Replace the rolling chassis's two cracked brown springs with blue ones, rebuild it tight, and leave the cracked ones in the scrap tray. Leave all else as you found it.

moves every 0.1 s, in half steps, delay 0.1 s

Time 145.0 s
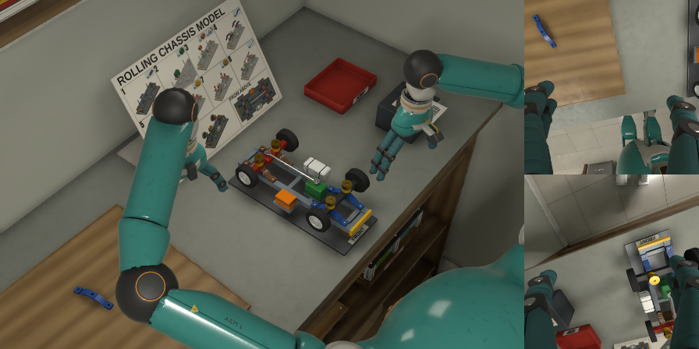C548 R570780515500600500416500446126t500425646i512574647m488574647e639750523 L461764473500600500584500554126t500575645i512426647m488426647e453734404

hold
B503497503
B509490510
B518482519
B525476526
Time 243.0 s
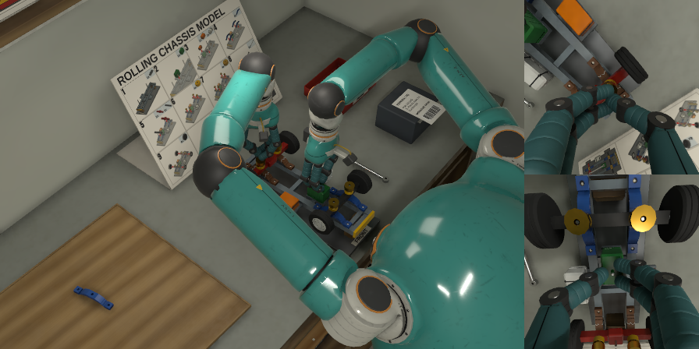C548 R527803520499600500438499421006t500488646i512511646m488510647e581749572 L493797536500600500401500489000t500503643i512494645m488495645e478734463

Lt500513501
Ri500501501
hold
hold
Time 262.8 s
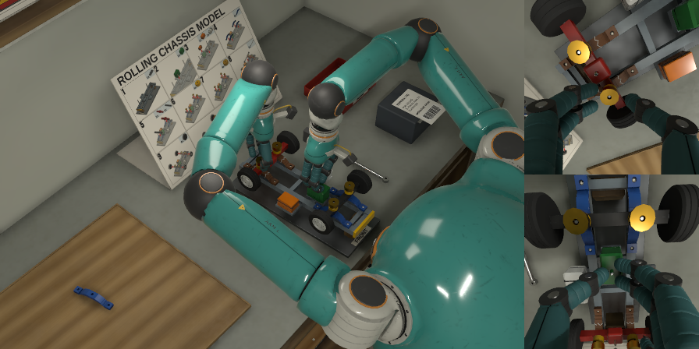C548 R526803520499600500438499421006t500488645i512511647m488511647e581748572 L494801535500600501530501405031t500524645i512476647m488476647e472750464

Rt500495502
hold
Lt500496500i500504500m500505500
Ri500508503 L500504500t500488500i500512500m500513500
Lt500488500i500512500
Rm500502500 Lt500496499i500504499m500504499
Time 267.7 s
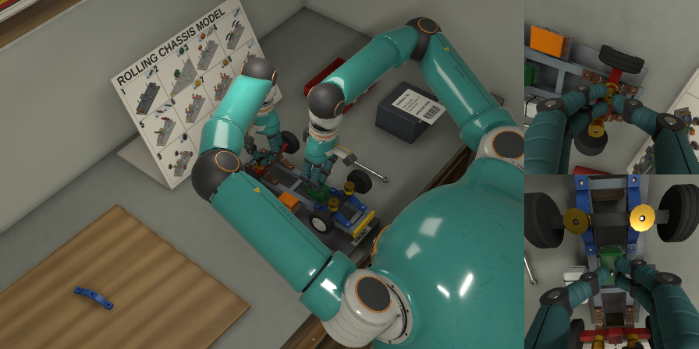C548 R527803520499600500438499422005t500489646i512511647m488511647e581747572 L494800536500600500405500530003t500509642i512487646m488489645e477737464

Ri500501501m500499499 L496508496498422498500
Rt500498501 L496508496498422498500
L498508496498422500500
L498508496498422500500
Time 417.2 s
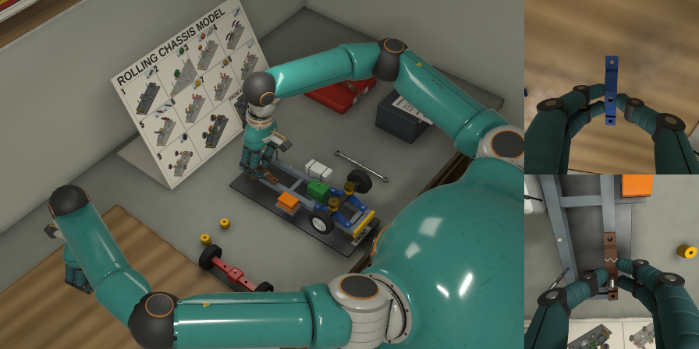C548 R494809536500600500438500422008t500488645i512513646m488513646e564754563 L409813463500600500549500587008t500512645i512486646m488487646e455756404

R500488498 L519486516500502500500
R500478498 L539472529500504500500
R500474498 L549464532500504500500
R500474500 L551466532500504500500
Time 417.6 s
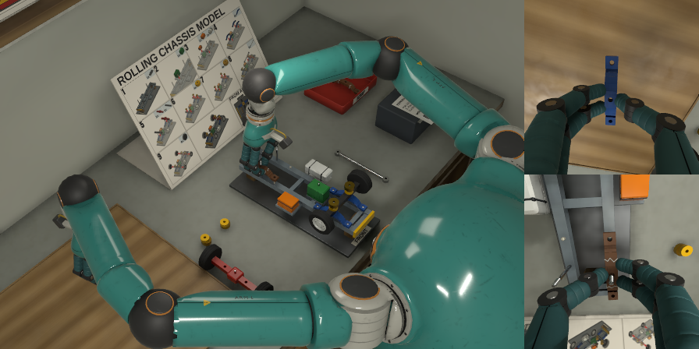C548 R494806536500600500438500422008t500487645i512513646m488513646e564753563 L414808468499600500550500586008t500512645i512486646m488487646e455755404

R500472500 L549466534500504500500
R500472500 L551466534500504498500
R500474500 L551468534500506498500
R500476502 L549470534
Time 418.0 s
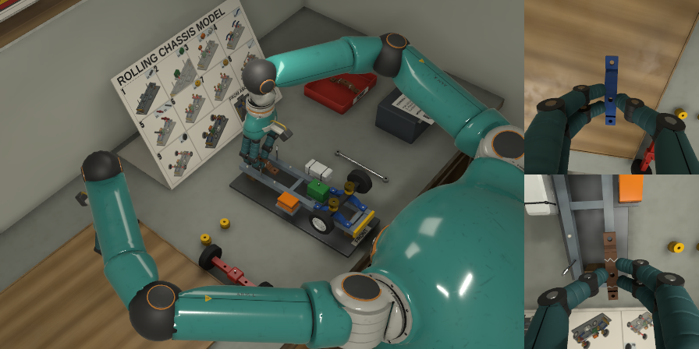C548 R494800536500600500438500421008t500488645i512513646m488513646e564750562 L425801475500600500553500585008t500512645i512486646m488487646e455752406

R511476513 L549478540500504500500e500486526
R525478530 L552486546e501488532
R536486551 L554490552500504500500e501494536
R542496567 L557494553t500480490i500518492e501496540
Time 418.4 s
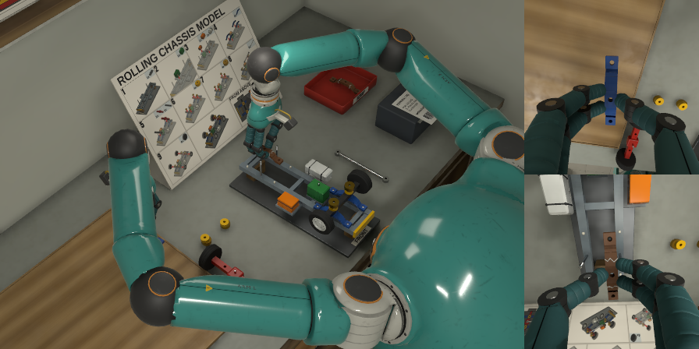C548 R498795540499600500438500421008t500488645i512513646m488513646e567748564 L436797484499600500555500583008t500512645i512486646m488487646e455749412

R547504578500502498500 L559498553500502498500
R549508586 L559500553500502498500
R549506586e561502529 L558498551500502500500
R549504586500502500500e560500525 L560498551500504500500
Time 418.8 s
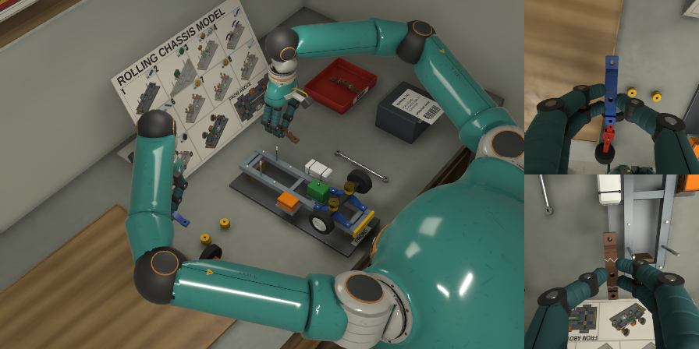C548 R508796558500600500437500422008t500488645i512513646m488513646e579749571 L449796496500600500557500582008t500512645i512486646m488487646e455749421

R549504584e556502521 L558498551
R547506582 L556498551
R545506581 L556498551500502500500
R545504583 L560496551502504500500
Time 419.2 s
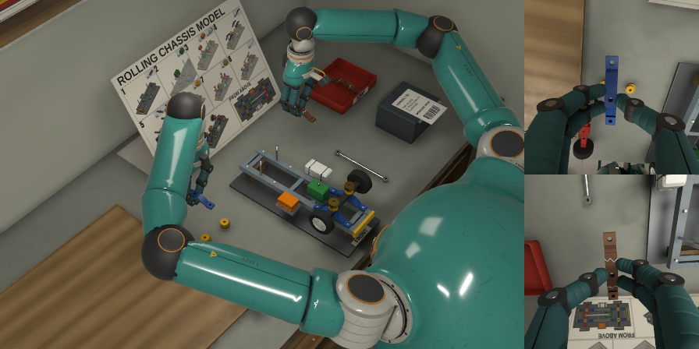C548 R518797576500600499437500423008t500488645i512513646m488513646e591750576 L461796507500600500559500581008t500512645i512486646m488487646e457749432

R547504584502502500500 L560498551
R551504586 L561498553500502500500
R551504586 L561500555500504500500
R551504586500502500500e530498503 L561500555
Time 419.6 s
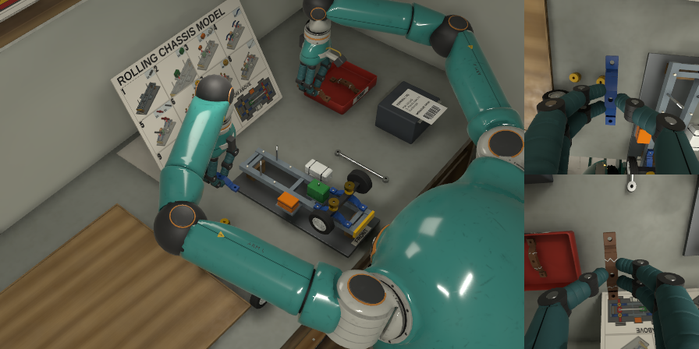C548 R528798595500600500436500423008t500488645i512513646m488513646e600751578 L475795519500600500560500580008t500512645i512486646m488487646e461748445

R547506584 L559498555500502500500
R543512577 L557496553500502500500
R533532555 L557500553500504500500
R523546534 L559496555502504500500
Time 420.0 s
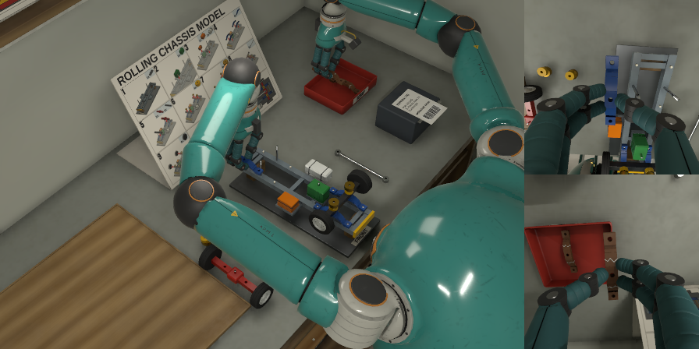C548 R538800612500600499435499424008t500488645i512513646m488513646e604752579 L487795531500600499562501578008t500512645i512486646m488487646e469748458

R518558525 L559498553
R516558525 L556500551502502500500
R514556521 L546502542
R509550517 L533504531
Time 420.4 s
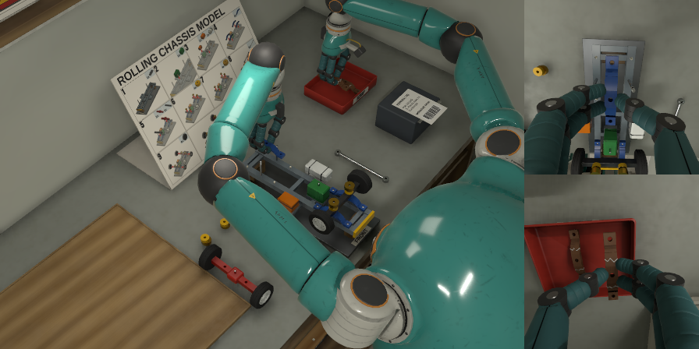C548 R542812618500600500435500424008t500488645i512513646m488513646e606757580 L500795543500600500564500577008t500512645i512486646m488487646e479747470

R505540510 L522506522
R502530504e502506502 L515506517
R502524500 L509504509e511498509
R502520498 L504502504e504494504
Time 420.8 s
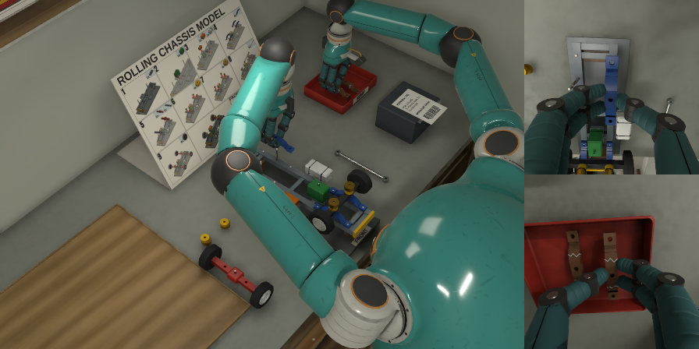C548 R543821620500600500436500424008t500488645i512513646m488513646e607761581 L504796547500600500564500577008t500512645i512486646m488487646e484748476

R500512500
hold
hold
R500500498
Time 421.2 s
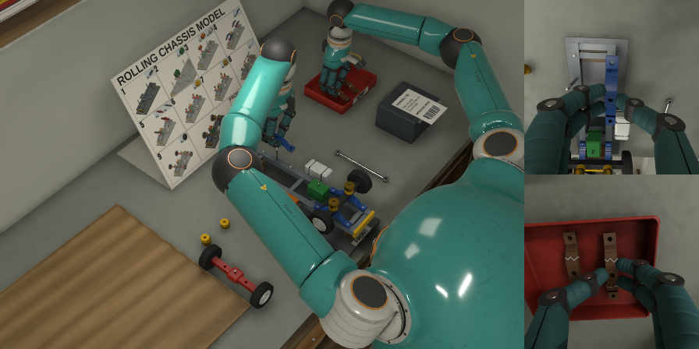C548 R543823620500600500435500424008t500488645i512513646m488513646e607762581 L504796548500600501564500577008t500512645i512486646m488487646e485747476

Lt500481491m500519491
hold
Rt500511495i500490496m500491496 L500502500498500502500
Rt500499500i500499500m500499500 L500506500496502502500
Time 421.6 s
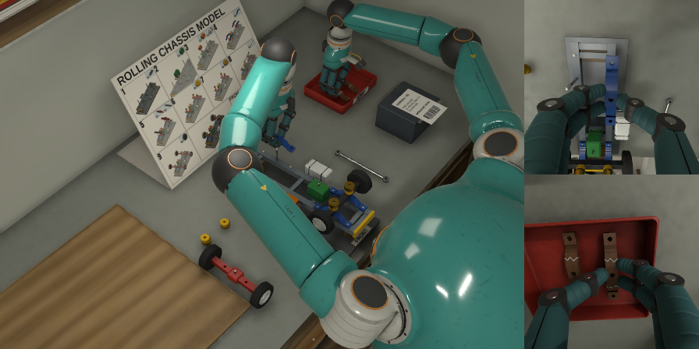C548 R543823619500600500435500424008t500488645i512513646m488513646e607762581 L504796548500600500564500577008t500512645i512487646m488487646e485747476

R500498500t500499500i500501500m500501500 L502510498496502502500
R500496500t500498500i500503500m500503500 L500512498494500504500
R500482500t500497500i500504500m500504500 L500510498
R500462500t500493500i500508500m500508500 L502508500498502502500
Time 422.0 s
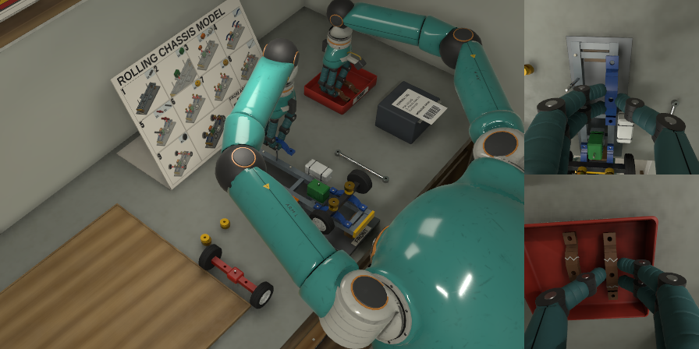C548 R543822619500600500435500424013t500485645i512515647m488515646e607762581 L504798547497600497564504577008t500512645i512487646m488487646e486748477

R500450500t500493500i500506500m500506500 L500508500
R500446500 L500508500
R501446488 L498506500
R503448468 L500504500
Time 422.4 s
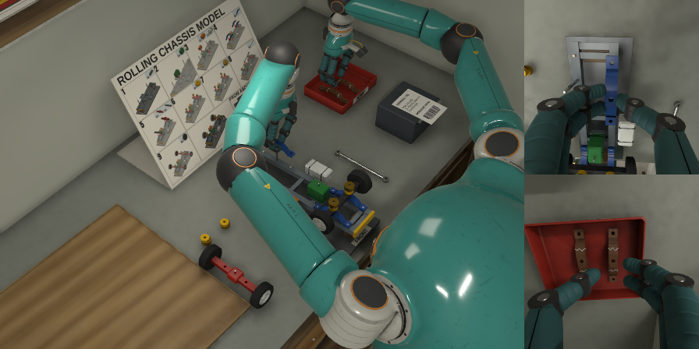C548 R543812619500600500435500424026t500478645i512521647m488521647e607758581 L504800547497600496565505576008t500512645i512487646m488487646e486749478

R505454445500498500500e530470498
R506456431500496500500
R506456423
R506456423498496498500
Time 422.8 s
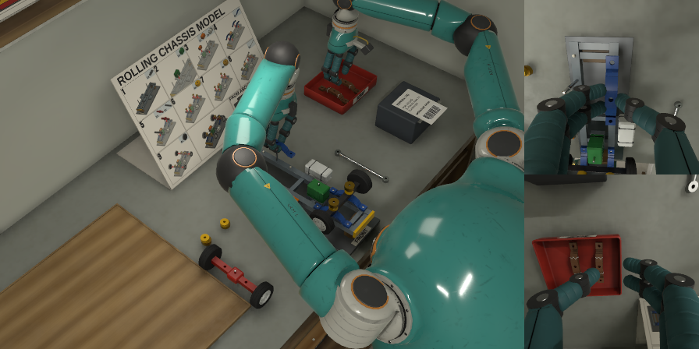C548 R545801607500600501437500423027t500477645i512521647m488522647e613752580 L504800547497600497565505576008t500512645i512487646m488487646e486748478

R503466444
R502484474
R500496494
hold
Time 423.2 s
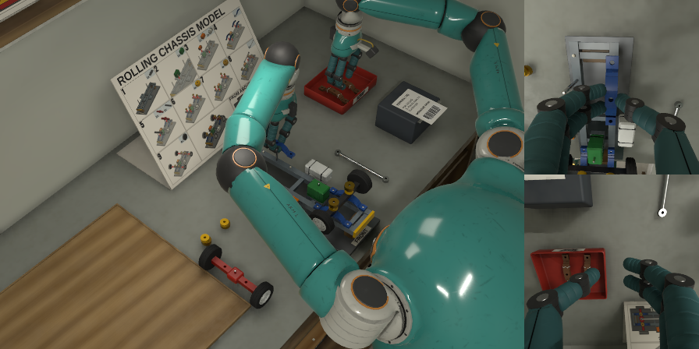C548 R545796597500600500438500422027t500477645i512521647m488522647e617749579 L504800547497600497565505576008t500512645i512487646m488487646e486749478

hold
L498500500
L498502502502498500500
L498504502
L500506500
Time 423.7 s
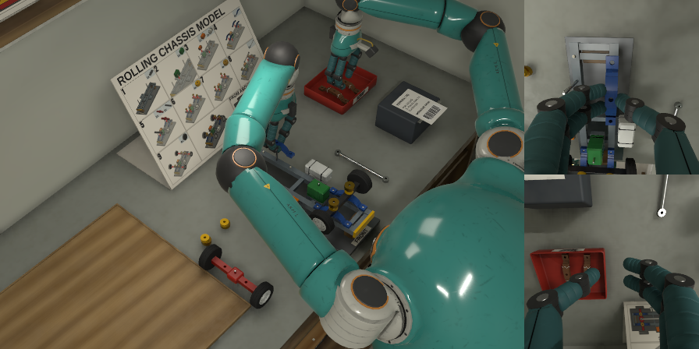C548 R545795597500600500438500422027t500477645i512521647m488522647e617749579 L504800548497600497564504576008t500512645i512487646m488487646e486749477

L500506498
L500506500
L500506500
L502508500
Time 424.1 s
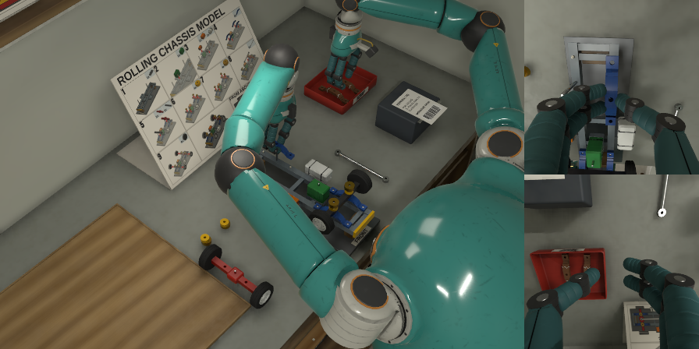C548 R545796597500600500438500422027t500477645i512521647m488522647e617749579 L504802548497600497564504577008t500512645i512487646m488487646e486749477

L500506500
L500506500
hold
hold
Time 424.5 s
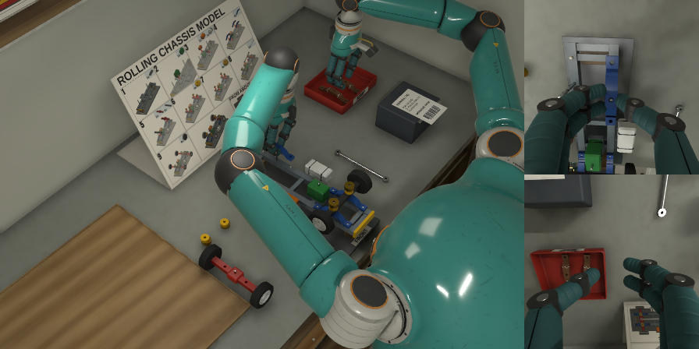C548 R545796597500600500438500422027t500477645i512521647m488522647e617749579 L504803548497600497564504577008t500512645i512487646m488487646e485750477

hold
L500508500
L500516498
L500520498
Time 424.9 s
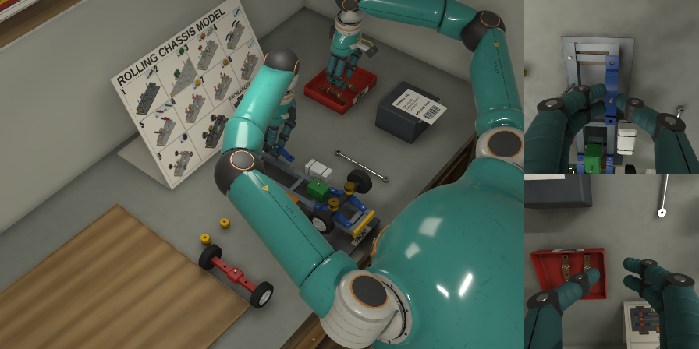C548 R545796597500600500438500422027t500477645i512521647m488522647e617749579 L504804547497600497564504577008t500512645i512487646m488487646e485750477

L500518500
L500516500
L500512500
L500508500
